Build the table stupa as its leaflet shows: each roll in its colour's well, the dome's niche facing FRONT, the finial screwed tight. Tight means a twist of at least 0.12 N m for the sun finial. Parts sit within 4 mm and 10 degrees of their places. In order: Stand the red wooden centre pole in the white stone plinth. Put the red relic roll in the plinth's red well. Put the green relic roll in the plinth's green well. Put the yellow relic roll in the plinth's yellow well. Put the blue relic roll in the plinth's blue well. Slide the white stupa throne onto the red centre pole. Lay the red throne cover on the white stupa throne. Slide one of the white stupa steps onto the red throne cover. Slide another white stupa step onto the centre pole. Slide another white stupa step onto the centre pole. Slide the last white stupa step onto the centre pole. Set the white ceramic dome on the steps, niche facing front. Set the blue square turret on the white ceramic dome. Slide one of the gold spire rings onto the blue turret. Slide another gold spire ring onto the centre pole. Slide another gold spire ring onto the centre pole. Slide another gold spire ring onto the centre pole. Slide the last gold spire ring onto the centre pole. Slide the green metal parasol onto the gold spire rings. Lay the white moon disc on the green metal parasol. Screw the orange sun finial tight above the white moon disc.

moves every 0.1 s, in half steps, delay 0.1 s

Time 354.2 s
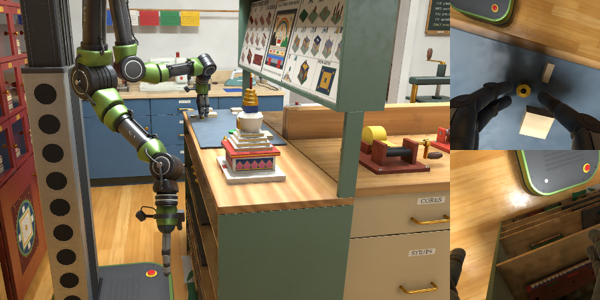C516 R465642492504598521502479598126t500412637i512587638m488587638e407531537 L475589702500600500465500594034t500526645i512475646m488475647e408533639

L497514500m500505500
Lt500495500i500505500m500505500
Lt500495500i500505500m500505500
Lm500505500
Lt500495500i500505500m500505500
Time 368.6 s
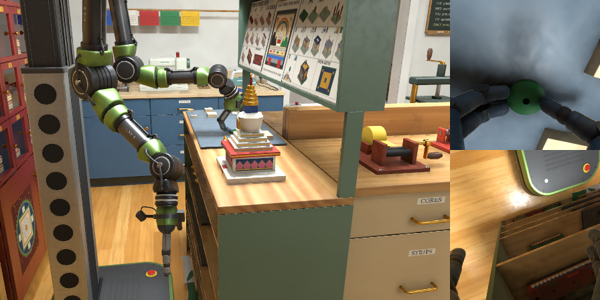C516 R465642492504598521502479598126t500412637i512587638m488587638e407531537 L511594636500600500594500535036t500527629i512473631m488474631e409533635

L505424451
L509412423
L511408406
L513406399
L514404396
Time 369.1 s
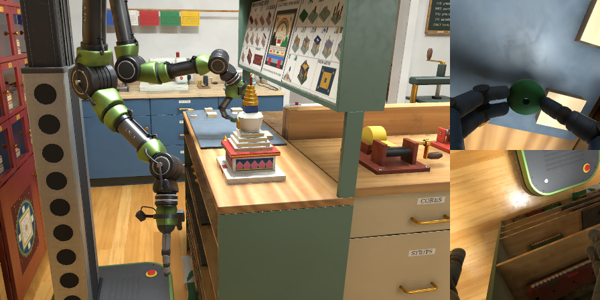C516 R465642492504598521502479598126t500412637i512587638m488587638e407531537 L513580626501600500594499535036t500527629i512473631m488474631e411532634

L514402396
L510402399
L510402399
L508402398
L506402397
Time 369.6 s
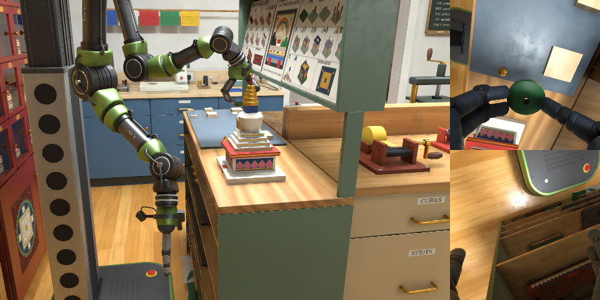C516 R465642492504598521502479598126t500412637i512587638m488587638e407531537 L515560604501600500594499535036t500527629i512473631m488474631e422530628

L505400398500500503500
L504402396
L502402395
L501406393
L503410392
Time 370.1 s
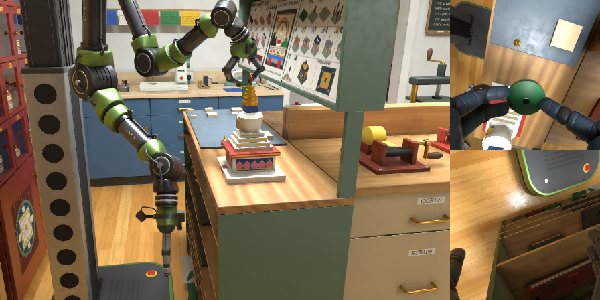C516 R465642492504598521502479598126t500412637i512587638m488587638e407531537 L517537580500600500594500535036t500527629i512473631m488474631e435524615

L505420388
L507428384
L510438379
L511448370
L511462373
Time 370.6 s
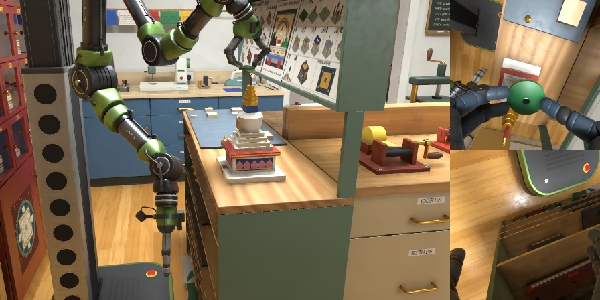C516 R465642492504598521502479598126t500412637i512587638m488587638e407531537 L518522555500600500594500535036t500527629i512473631m488474631e446513598

L508478383497500500500
L508496408
L507512437
L503518465
L501514484
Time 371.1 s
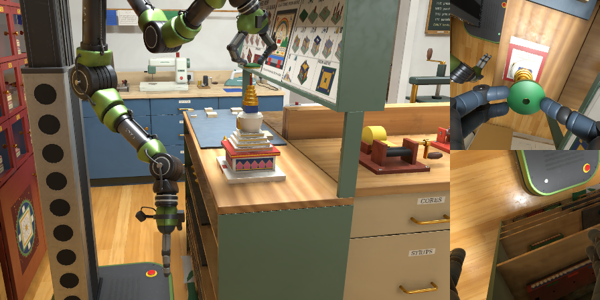C516 R465642492504598521502479598126t500412637i512587638m488587638e407531537 L520520534499600500594501535036t500527629i512473631m488473631e450502585

hold
hold
hold
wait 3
L496498505
hold
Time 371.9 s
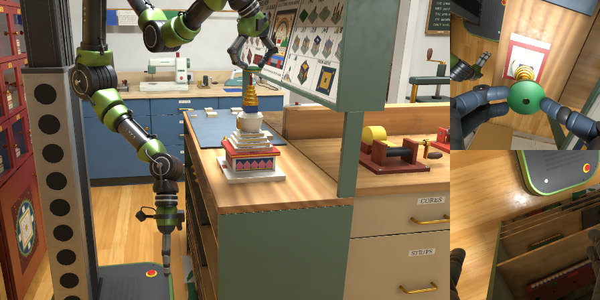C516 R465642492504598521502479598126t500412637i512587638m488587638e407531537 L521522533500600499594501535036t500527629i512473631m488473631e450501584

hold
hold
hold
L493500500
L490502500500500497500
L490508500
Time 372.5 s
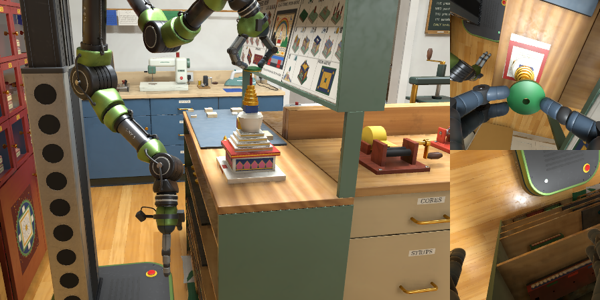C516 R465642492504598521502479598126t500412637i512587638m488587638e407531537 L520522533500600499594501535036t500527629i512473631m488473631e450502584

L493512500
L496518501
L496520501
L497526502
L497528502
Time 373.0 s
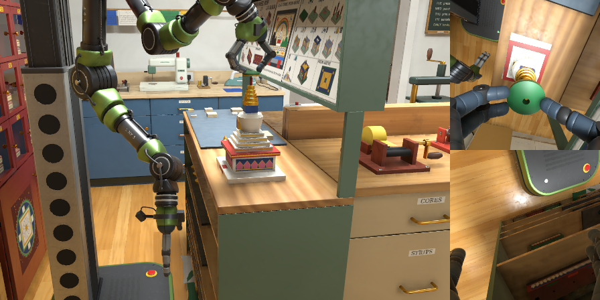C516 R465642492504598521502479598126t500412637i512587638m488587638e407531537 L520525533501600500594500535036t500527629i512473631m488473631e448503585

L497528502
L496526501
L496520501
L496512501t500492497i500507497m500507497
L497506502t500497499i500502499m500502499
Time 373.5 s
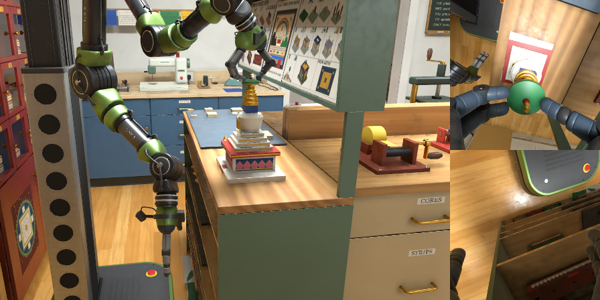C516 R465642492504598521502479598126t500412637i512587638m488587638e407531537 L520531533501600500594500535036t500527629i512473631m488474631e447505586

Lt500501500i500499500m500499500
Lt500502500i500497500m500497500
Lt500504500i500496500m500496500
Lt500507503i500493503m500493503
Lt500509506i500492506m500492506
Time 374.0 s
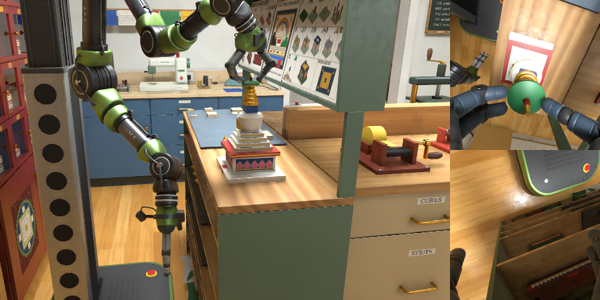C516 R465642492504598521502479598126t500412637i512587638m488587638e407531537 L519532533501600500594500535041t500529629i512471631m488471631e447505586

hold
hold
hold
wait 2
L496480505
L497468515
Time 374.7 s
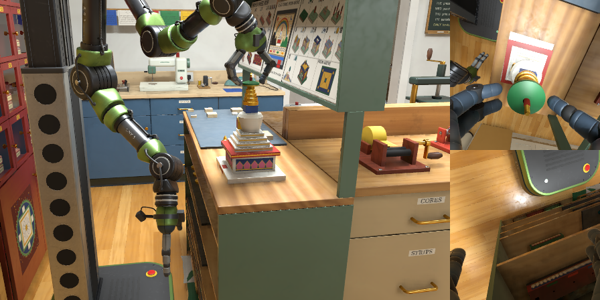C516 R465642492504598521502479598126t500412637i512587638m488587638e407531537 L519531533501600500594500535057t500537635i512463637m488463637e447505586

L494476548497496500500
L489500584492488499500t500499500
L486524614482476499500t500496499i500503499m500503499
L486534627472462499500t500498497i500503497m500503497
L485538622464452500500t500497499i500503499m500503499
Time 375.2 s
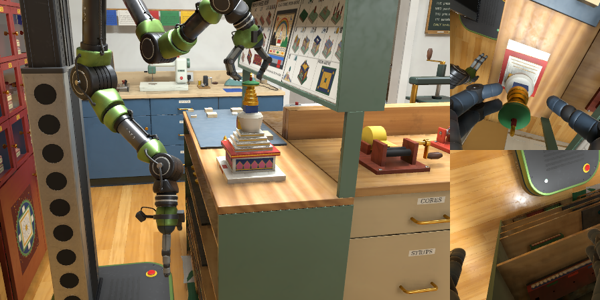C516 R465642492504598521502479598126t500412637i512587638m488587638e407531537 L519530544501600495591501540056t500536635i512464637m488464637e445511593

L486536609462446499500t500499496i500502496m500502496
L486532594462444499500t500498499i500501499m500501499
L486528584462442499500t500499496i500501496m500501496
L488526580462442499500t500498499i500501499m500501499
L488526580462442499500t500499498i500502498m500502498
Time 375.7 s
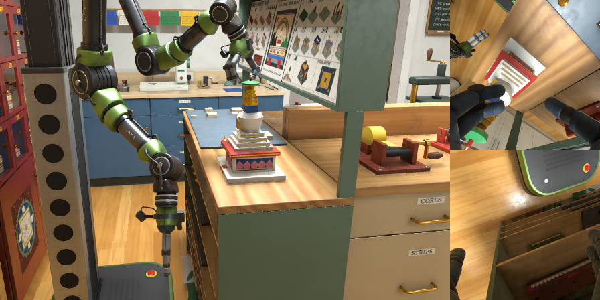C516 R465642492504598521502479598126t500412637i512587638m488587638e407531537 L517538567510594467567518572048t500533631i512468632m488468632e437523612

L488524580463442498500t500498499
L486524581464440500500t500499499i500502499m500502499
L487524578464440500500t500498499i500502499m500502499
L489526574466440498500t500499500i500501500m500501500
L489526571466440498500t500497499i500502499m500502499
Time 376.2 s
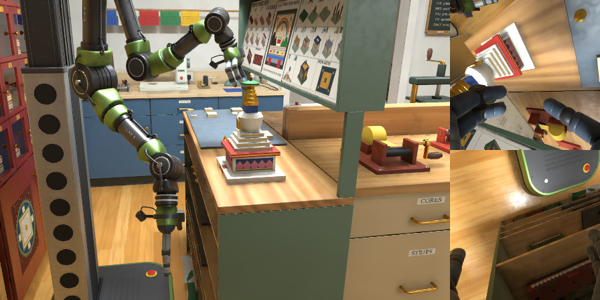C516 R465642492504598521502479598126t500412637i512587638m488587638e407531537 L515543583528583451532540586044t500531629i512470631m488470631e425529625

L489524571466438498500t500499500i500502500m500502500
L488524573466438498500t500497499i500503499m500503499
L488522573468438497500t500499500i500502500m500502500
L488524573469438499500t500497500i500502500m500502500
L488522573469438499500t500501501i500500501m500500501
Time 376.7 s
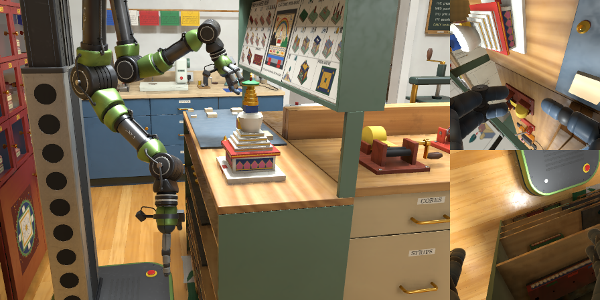C516 R465642492504598521502479598126t500412637i512587638m488587638e407531537 L514548598552570450495560580038t500528629i512473630m488473630e411532632

L489522571467438500500t500500501
L488522570469438499500
L487522568469436499500
L487522568470436500500
L488522567470436500500i500501500
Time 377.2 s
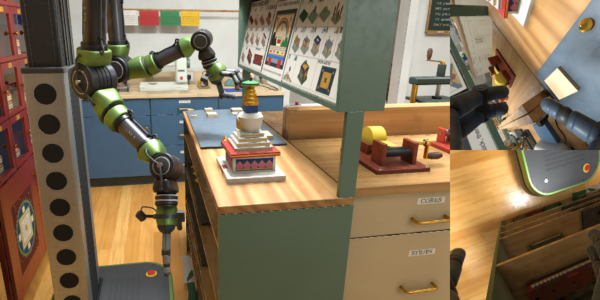C516 R465642492504598521502479598126t500412637i512587638m488587638e407531537 L513552613572560464464576554038t500528630i512472631m488473631e399533636

L491522567470436500500
L490524566470436500500
L492522564470436500500
L492520564470436500500
L492518562473440501500
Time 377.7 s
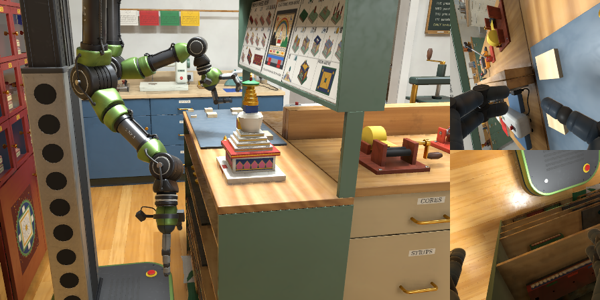C516 R465642492504598521502479598126t500412637i512587638m488587638e407531537 L512557628583555488447584514038t500528630i512473631m488473631e392532636

L493512543480458500500
L495506524
L499502508496492501500
hold
hold
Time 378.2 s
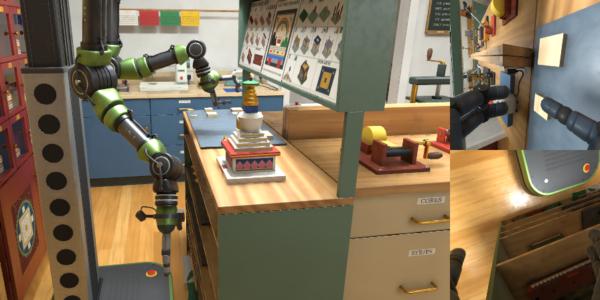C516 R465642492504598521502479598126t500412637i512587638m488587638e407531537 L511559635584555501446584492038t500528630i512473631m488473631e390532635

hold
L497498500
L497498502499498498500
L496504521490480500500
L497512542481460502500
L498518557474444502500
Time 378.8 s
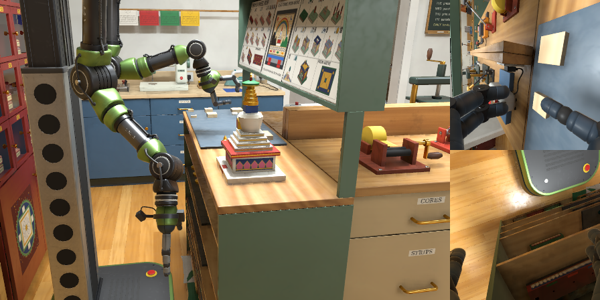C516 R465642492504598521502479598126t500412637i512587638m488587638e407531537 L511560637583555504446583486038t500528630i512473631m488473631e390532635

L499520561471438502500
L497522562471436502500
L497522562470436503500
L497520562470436503500
L499520564470438503500
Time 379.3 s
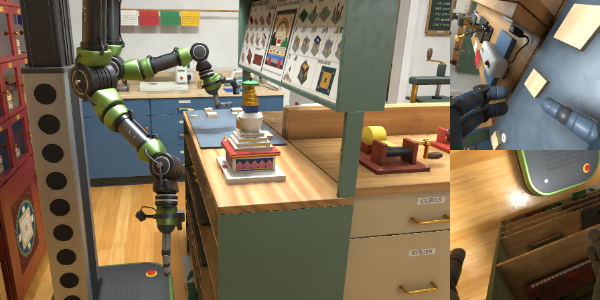C516 R465642492504598521502479598126t500412637i512587638m488587638e407531537 L511564650575560528459575448038t500528630i512473631m488473631e392532634

L499518564470438503500
L498518567470438503500
L500516566470436503500
L499516564468436504500
L500514563468438504500
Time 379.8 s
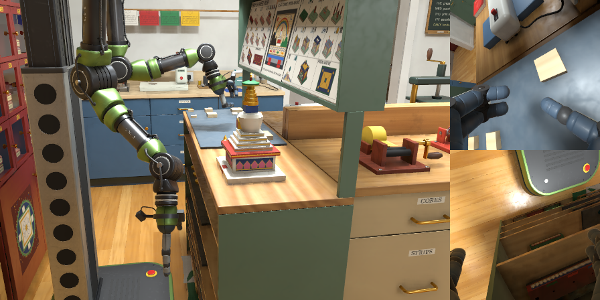C516 R465642492504598521502479598126t500412637i512587638m488587638e407531537 L511569665556571544488559420038t500528630i512473631m488473631e398533635

L500516563468438504500
L502518564468438504500
L503518566467438503500
L501520567467438503500
L501518567467440503500
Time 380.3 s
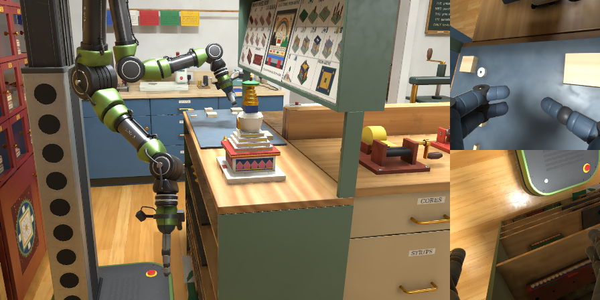C516 R465642492504598521502479598126t500412637i512587638m488587638e407531537 L512573678532583545526538411038t500528630i512473631m488473631e408533638

L501518567467440503500
L502516569467440503500
L502518569465440504500
L501518570464440502500
L500520573464440502500
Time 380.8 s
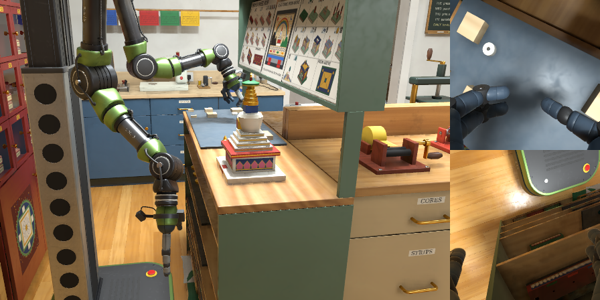C516 R465642492504598521502479598126t500412637i512587638m488587638e407531537 L512578692512594533562519424038t500528630i512473631m488473631e419531645

L500520576464440502500
L501524587463440501500
L503528599463442501500
L504530603470452500500
L504530600477464500500
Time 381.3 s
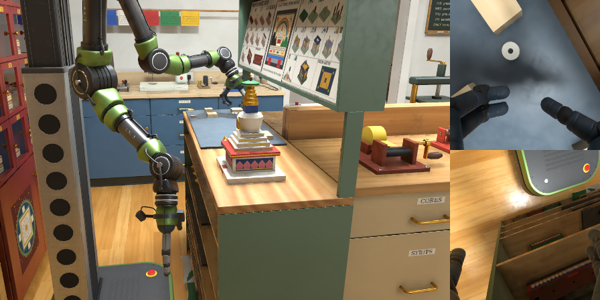C516 R465642492504598521502479598126t500412637i512587638m488587638e407531537 L513583709500600508589503454038t500528630i512473631m488473631e429526657

L502524584487478500500
L499518564493488500500
L498508537
hold
hold
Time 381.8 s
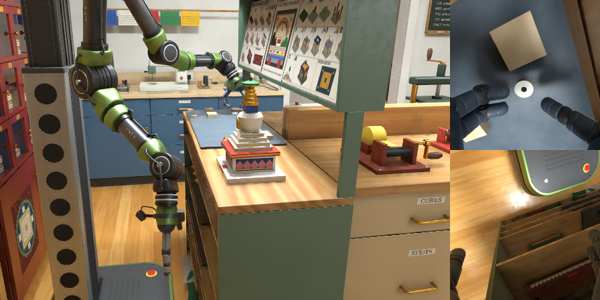C516 R465642493504598521502479598126t500412637i512587638m488587638e407531537 L514588724499600499594500467038t500528630i512473631m488473631e437519670

hold
L499498498
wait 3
L499498496
L501498494
hold
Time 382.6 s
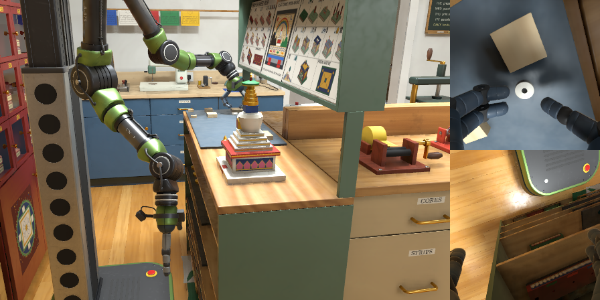C516 R465642493504598521502479598126t500412637i512587638m488587638e407531537 L514588724499600499594501466038t500528630i512473631m488473631e437519670

hold
hold
L497512502502500499500
L494526505
L494534505
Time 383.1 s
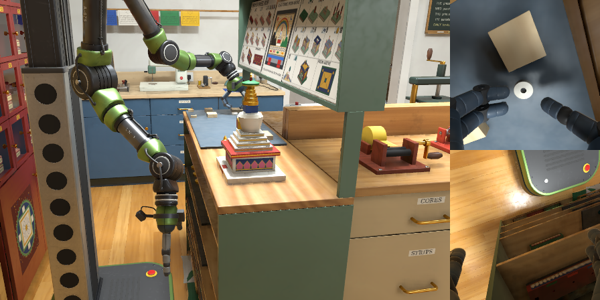C516 R465642493504598521502479598126t500412637i512587638m488587638e407531537 L514589724499600500594500466038t500528630i512473631m488473631e437519670

L494530502t500496500i500504500m500505500
L497520500t500495500i500505500
L497512500t500495500i500505500m500505500
Lt500495500i500505500m500505500
Lt500495500i500505500m500505500
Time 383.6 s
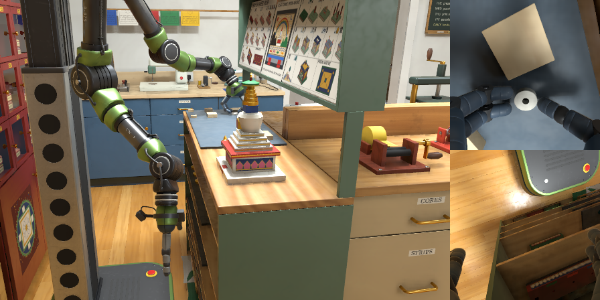C516 R465642493504598521502479598126t500412637i512587638m488587638e407531537 L513594725500600500594500466029t500524630i512477631m488477631e437518671

Lt500495500i500505500m500505500
Lt500495500i500505500m500505500
Lt500500499i500505500m500501500
Lt500501500i500505500
Lt500497499i500502499m500503498
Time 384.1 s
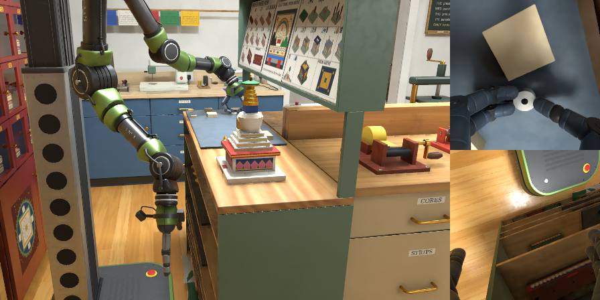C516 R465642493504598521502479598126t500412637i512587638m488587638e407531537 L513594725500600500594500466019t500519629i512484631m488481632e438518671

Lt500495498i500502498m500504498
Li500501498
Lt500495498i500502498
L498500497m500505498
L498498497t500495498i500503498
hold
Lt500494497i500504498m500506497
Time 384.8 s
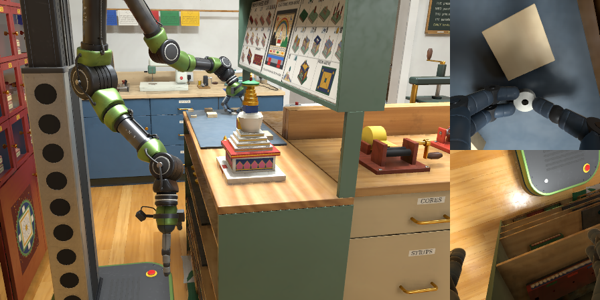C516 R465642493504598521502479598126t500412637i512587638m488587638e407531537 L513594725500600500594500466017t500517629i512485630m488481631e437518671

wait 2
L498478494m500507497
L499460486
L500444454
L501442416
L499442387500502500500t500493497
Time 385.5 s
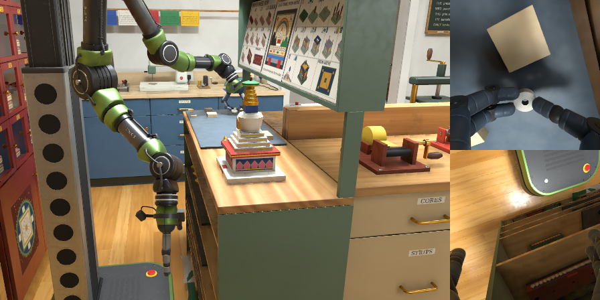C516 R465642493504598521502479598126t500412637i512587638m488587638e407531537 L513591724500600500594500466017t500517629i512485630m488481631e436520669

L499442374500504500500t500492496i500505498m500508496
L499444370499508498500t500491495
L498446366499512498500i500506497m500509496
L499448364498518501500
L501446363498522501500
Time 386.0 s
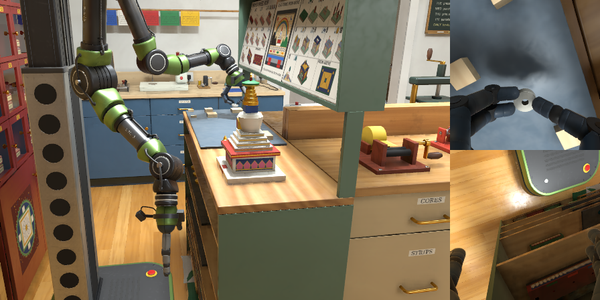C516 R465642492504598521502479598126t500412637i512587638m488587638e407531537 L513578697501600500593500463017t500517629i512485630m488481631e426528653

L501444363498524501500
L501444363498524501500
L502444365498524501500
L506444367497524500500
L507446368497526500500
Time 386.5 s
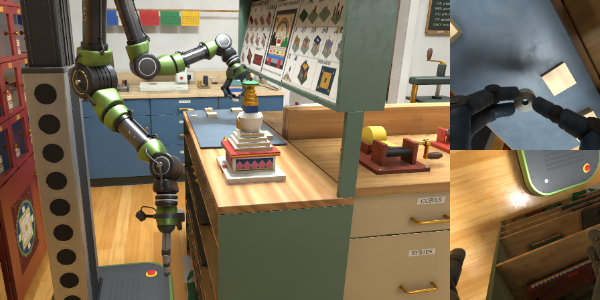C516 R465642492504598521502479598126t500412637i512587638m488587638e407531537 L513568672500600501586500450017t500517629i512485630m488481631e421530644

L507448368497526500500
L508448366498526501500
L508446363498524501500
L509444364498524501500
L510444369499526498500
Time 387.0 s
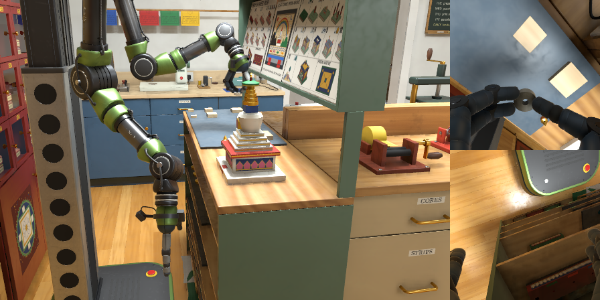C516 R465642492504598521502479598126t500412637i512587638m488587638e407531537 L515555641500600500575500433017t500517629i512485630m488481631e422531639

L511444370497526500500
L511444370497526500500
L510446369498524501500
L509446370500524500500t500492496i500504498m500508496
L509448370500524500500t500491495i500505498m500509496
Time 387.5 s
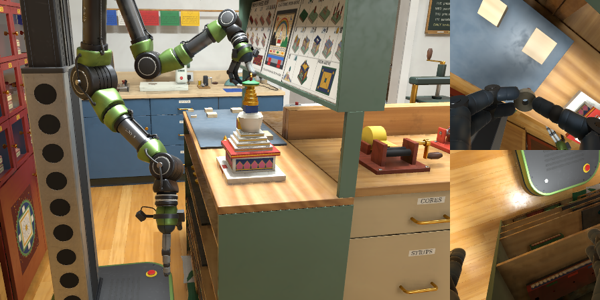C516 R465642492504598521502479598126t500412637i512587638m488587638e407531537 L517544613500600500561500421017t500517629i512485630m488481631e430528633

L509448370497526500500t500492496m500508496
L509448367497526500500t500493497i500504499
L509448367498526501500i500503499m500507497
L508446366498522501500t500493496
L506446367498520501500
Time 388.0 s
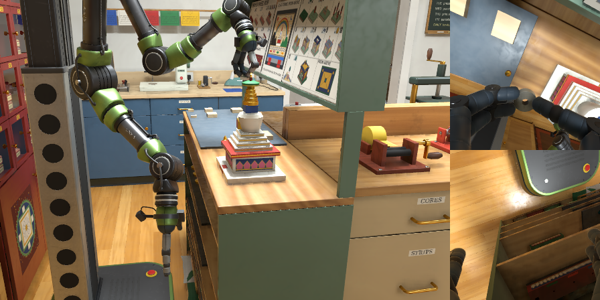C516 R465642492504598521502479598126t500412637i512587638m488587638e407531537 L519533585500600500546500411017t500517629i512485631m488481631e441523623

L503446366499516498500t500493496
L502448368499512498500i500504498
L503452366i500503498
L506458367
L507468374
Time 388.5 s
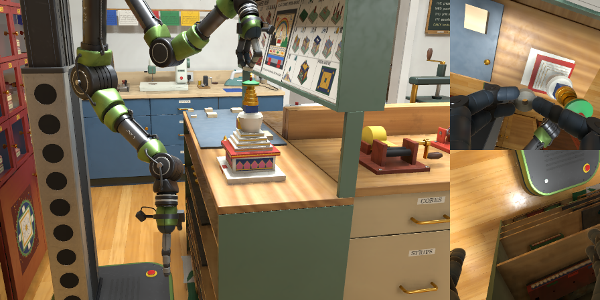C516 R465642492504598521502479598126t500412637i512587638m488587638e407531537 L520524560499600500536501407017t500517629i512485631m488481631e451514608

L505482385t500492496i500504498m500508496
L503500415t500491495i500505498
L499512443m500509495
L498514474
L497508490t500493497i500503499m500507497
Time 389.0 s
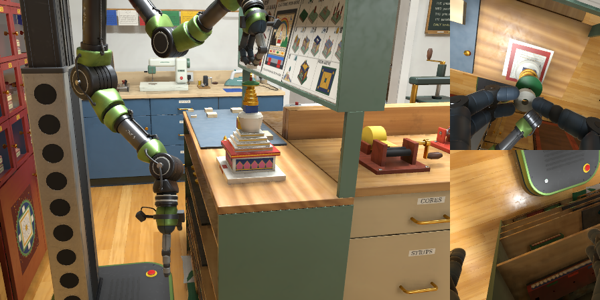C516 R465642492504598521502479598126t500412637i512587638m488587638e407531537 L521520535499600500535501406017t500517629i512485631m488481631e455506596

hold
hold
hold
hold
hold
L496498505
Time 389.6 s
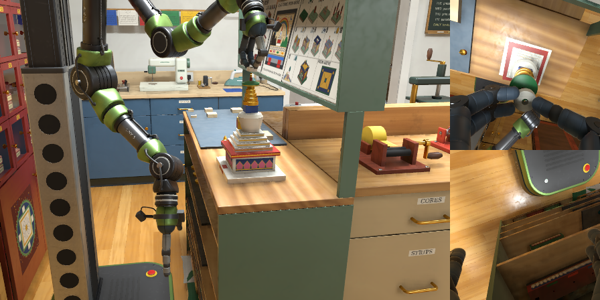C516 R465642492504598521502479598126t500412637i512587638m488587638e407531537 L521521533500600500535500406017t500517629i512485631m488481631e454506596

L495498506
hold
hold
hold
hold
L496500501496500495500
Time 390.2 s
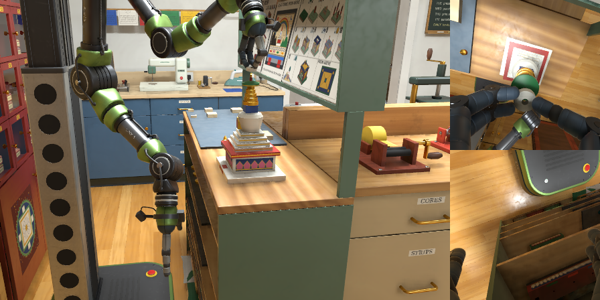C516 R465642492504598521502479598126t500412637i512587638m488587638e407531537 L521521534500600500535500406017t500517629i512485631m488481631e454506596

L494504502495500491500
L495510504495500491500
L495514504
L497516502
L497520502
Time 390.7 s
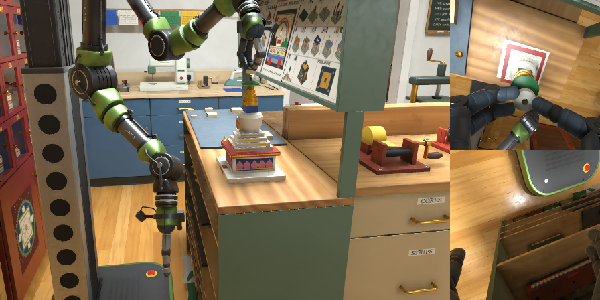C516 R465642492504598521502479598126t500412637i512587638m488587638e407531537 L521523534504600497535496406017t500517629i512485631m488481631e452509597

L497522500
L497522500
L496518501
hold
L497506502
